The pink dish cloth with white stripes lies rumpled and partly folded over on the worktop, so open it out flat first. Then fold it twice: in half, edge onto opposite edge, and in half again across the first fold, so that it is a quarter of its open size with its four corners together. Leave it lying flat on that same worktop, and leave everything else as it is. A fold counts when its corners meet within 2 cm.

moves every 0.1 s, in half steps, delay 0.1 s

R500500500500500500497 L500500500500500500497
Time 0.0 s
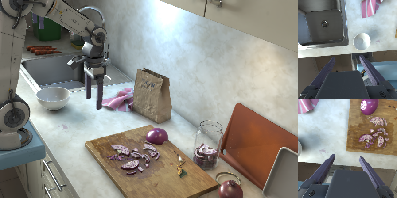C527 R464653530500600500554500416080e416556487 L391613623500600500554500416080e358555558

R502502506500490500500 L511512498500508500500
R507508517500476500496 L530528498500520500496
R513512526500462500500 L547544496500530500500
R515514532500456500497 L554552495500536500497
R516514534500452500500 L557556492500538500500
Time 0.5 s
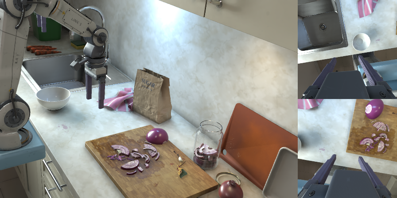C527 R466655533500600500565500424070e418556488 L396618623500600500544500410070e359555559

R516514534500452500496 L558556494500538500496
R518514535500452500500 L558558494500538500500
R518514535500452500497 L560558495501538499497
R518514535500452500500 L558558494500538497500
R516514534500452500496 L558556494500540497496
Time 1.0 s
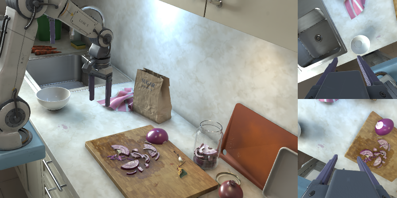C527 R469658540500600500588500453063e424558496 L409631622500600500516500401063e364556565

R516514534500452500500 L558556494499540499500
R516514534501452499497 L558556494500538500497
R516514534501452499500 L558556494500538500500
R516514534500452500497 L558556494500538500497
R516514534500452500500 L558556494500538500500
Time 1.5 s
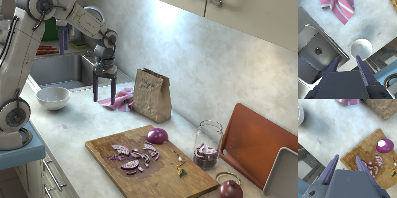C527 R472660547500600500598500482053e428560500 L420641621499600500491500400053e370557570

R516514534500452500496 L560558495501538499496
R515514535500452500500 L560558495500538497500
R515514535500452500497 L558556494500538497497
R515514535500452500500 L558556494500540500500
R516514534501452501496 L558556494500540500496
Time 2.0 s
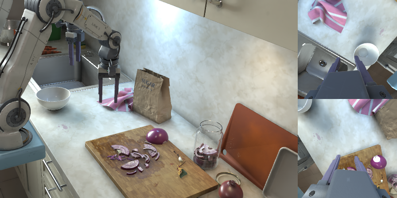C527 R475663554500600499599500516046e432564506 L432653620500600500465500406046e379560575

R516514534501452501500 L558558494500538500500
R518514535501452499497 L558558494500538500497
R518514535501452499500 L558558494500538500500
R516514534501452499496 L560556492500540497496
R516514534500452500500 L558556494500538497500
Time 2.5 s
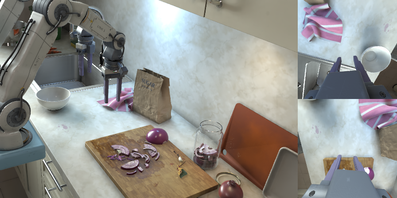C527 R479666561500600500588500548035e436567512 L444665618499600500441500419035e390566580

R516514534500452500497 L558556494500538497497
R516514534500450500500 L558558494500538500500
R516514534500452500500 L560558495500538500500
R514512528500460500500 L549546494500532500500
hold
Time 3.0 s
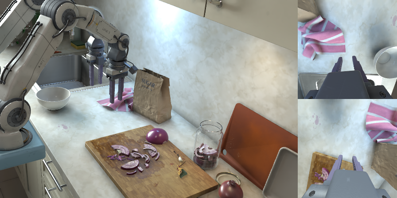C527 R482669568500600500564500577032e440573518 L457677617500600500420500440032e403575585

hold
hold
hold
hold
L501532504501500499500
L504564510
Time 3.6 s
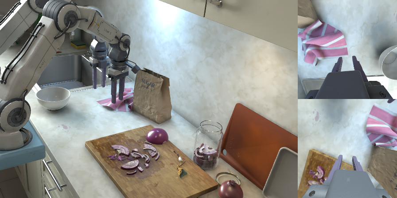C527 R483670569500600500560500580032e441573519 L458679617500600500418500443032e405576585

L505588512501500499500
L505590512
L502572509502500496500
L501552504
L499536501
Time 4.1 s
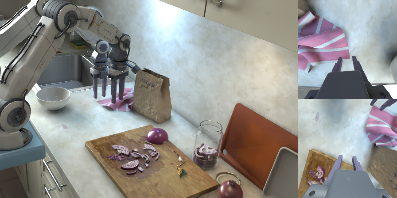C527 R483670569500600500561500580032e441573519 L459693619501600501418501443032e410583589

L500528500500500500492
L501520501
L503510500500500500491
L504504502501500499500
L501504501501500499492
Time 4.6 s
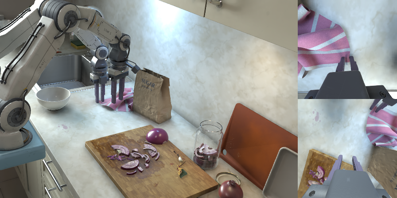C527 R483670569500600500561500580032e441573519 L459699619502600501418502443016e412585590

L503504500
L501504501501500499495
hold
L504504502
hold
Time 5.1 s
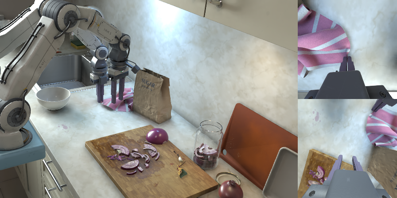C527 R483670569500600500561500580032e441573519 L460699620503600502418504443002e412585590

hold
L500504500
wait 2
L495480497497500503500
L486456493497500505500
L477432489497500505500
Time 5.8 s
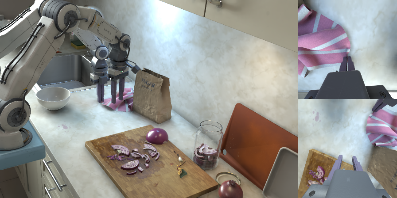C527 R483670569500600500561500580032e441574519 L460697620503600502418503443002e411584590

L464420481
L453414477497500503500
L444408472
L441406469
L437406468
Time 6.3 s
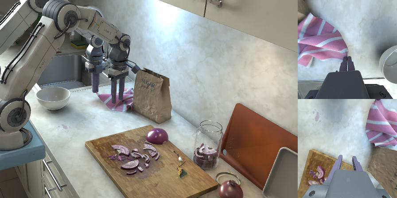C527 R483670569500600500561500580032e441573519 L452681616501600500418501443002e400572583

L437406468
L437406468
L437406468
L437406468
L437406468
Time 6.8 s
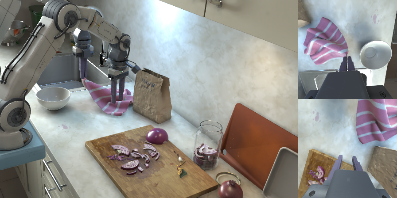C527 R483670569500600500561500580032e441573519 L440663610501600500418501443002e386563575

L441412469
L458436476
hold
hold
hold
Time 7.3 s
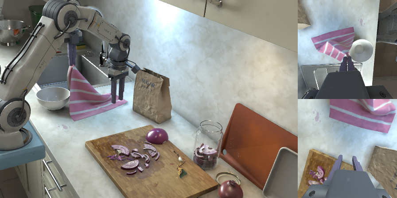C527 R483670569500600500561500580032e441573519 L430648604501600500418501443002e373557567

hold
hold
hold
hold
hold
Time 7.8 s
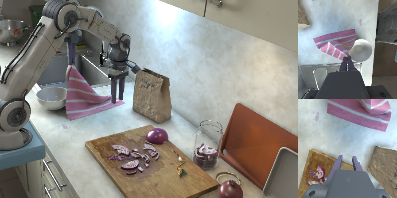C527 R483670569500600500561500580032e441573519 L430648604500600500418500443002e373557567

hold
hold
hold
R461512505500510500500
R423524507500520500500
R392532510500528500500
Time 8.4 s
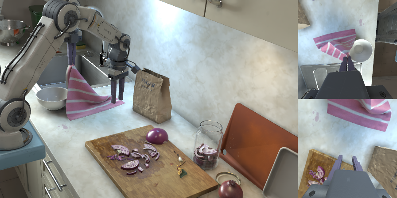C527 R482670569500600500562500579032e440573519 L430648604500600500418500443002e373557567

R382534511500532500500
R380536510500534500500
R379536511500534500500
R379536511500534500500
R379536511501534501500
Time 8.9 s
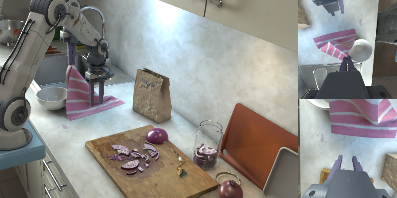C527 R459677571500600500577500564032e430570520 L430648604500600500418500443002e373557567

R379536511501534501500
R386536510501532501500
R417526506500522500500
hold
hold
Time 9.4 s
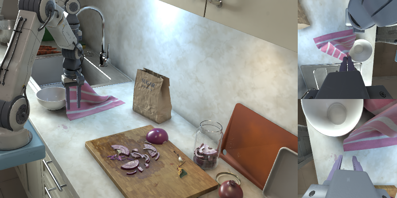C527 R435685573501600500590499544032e420569524 L430648604500600500418500443002e373557567

hold
hold
hold
R495520507500488500500
R492542512501476499500
R490556516501468499500
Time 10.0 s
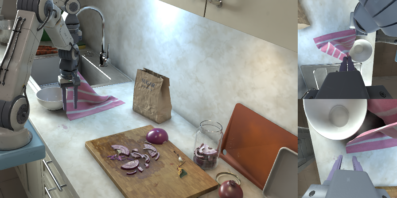C527 R434686574500600500589500545032e420569524 L430648604500600500418500443002e373557567

R492556515503470497500
R496546511501480499500
R497536505
R499530501
R499526501501498499492
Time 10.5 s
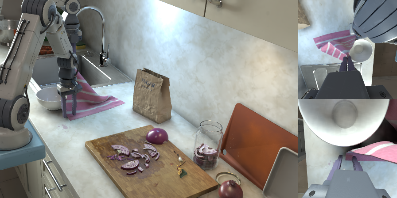C527 R432696576501600501581499559032e420575531 L430648604500600500418500443002e373557567

R500518500
R501510501501500499492
R504506502
R504506502501500499492
hold
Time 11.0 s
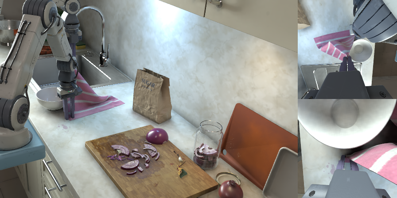C527 R432699576502600502580497560016e420576533 L430648604500600500418500443002e373557567

R503506500
R504506502
hold
hold
hold
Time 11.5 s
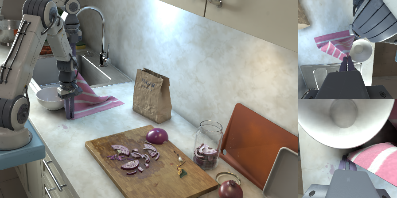C527 R433699577503600502580496560008e421576533 L430648604500600500418500443002e373557567

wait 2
R503502500
R503500500
R503496500
R503492500
R504480499
R507464499
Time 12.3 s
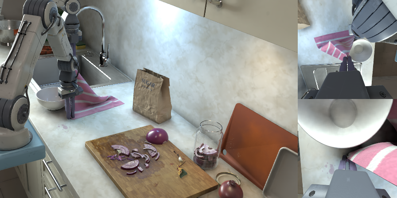C527 R434698577503600502580497560008e421576532 L430648604500600500418500443002e373557567

R516440497
R523424496
R521436497
hold
hold
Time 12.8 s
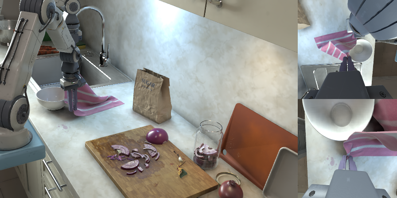C527 R437686577503600502580496560008e421570525 L430648604500600500418500443002e373557567

hold
hold
hold
R519474497502508496500 L519472515502506496500
R540446494503516492500 L538446531503514492500
R556422491504522489500 L554428543505520488500
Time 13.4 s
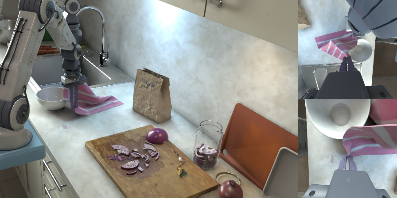C527 R438685576503600502580496559008e421570525 L431647605501600500417501444002e373557567

R564414488505524488500 L561428548507522486500
R566406490505524488500 L563436551507524486500
R567398489505526488500 L566446551507524486500
R570390489504526486500 L568458552505524485500
R570384489504528486500 L569470551505524485500
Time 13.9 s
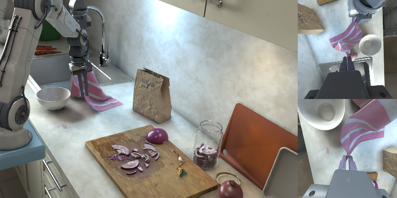C527 R451665574512599505589487543008e421563512 L444632615511599503410511459002e379559572

R572380487504528486500 L569476554507526483500
R572378487504528486500 L569478554507526483500
R572378487505526485500 L569478554507526483500
R573382489505526485500 L572480551507524483500
R580394491505524485500 L578482549505522482500
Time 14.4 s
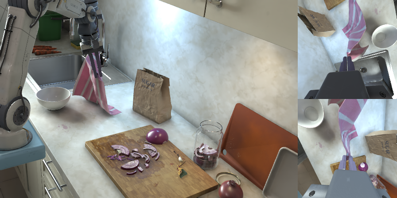C527 R465643572522597505594478527008e420560506 L456628625521598504406521474002e385563578

R590410496505520485500 L588484545505518482500
R602434501504514483500 L601488539507514481500
R614456506503510482500 L614490532506508479500
R626476509503506479495 L626494525504504478500
R625488512503502479500 L625496520503502479500
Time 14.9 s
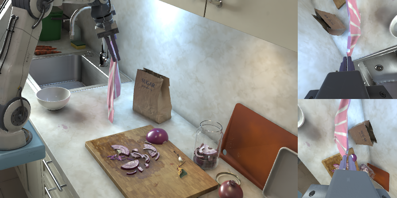C527 R483626572533594505593467514006e424561506 L475625634533594505407533487002e396571586

R593494509502500485500 L591498513
L551498506502500490500
R520498501
hold
hold
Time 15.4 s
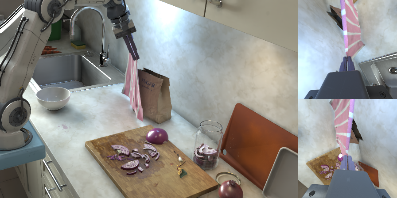C527 R500624573542591506590458512002e430565511 L491624637542591506410542488003e406581591

hold
hold
hold
L500500500
hold
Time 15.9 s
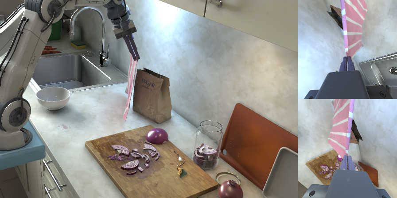C527 R500624574542591506590458512002e430565511 L492624637542590506410543488003e406580591

hold
hold
hold
hold
hold
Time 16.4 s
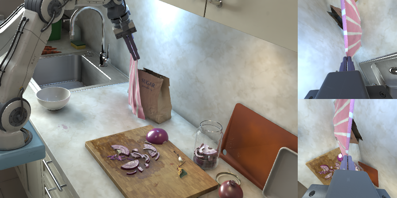C527 R500624574542591506590458512002e430565511 L492624637542591506410543488003e406580591

hold
hold
hold
hold
hold
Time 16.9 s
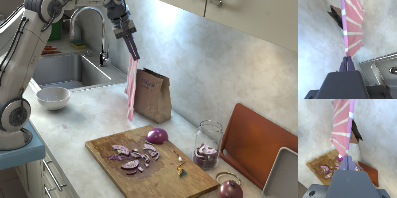C527 R500624574542591506590458512002e430565511 L492624637542591506410543488003e406580591

hold
hold
hold
hold
hold
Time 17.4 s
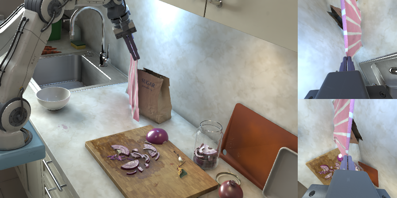C527 R500624574542591506590458512002e430565511 L492624637542591506410543488003e406580591

hold
hold
hold
hold
hold
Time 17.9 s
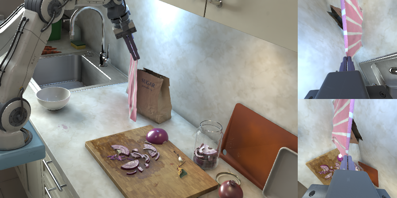C527 R500624574542591506590458512002e430565511 L492624637542591506410543488003e406580591

hold
hold
hold
hold
hold
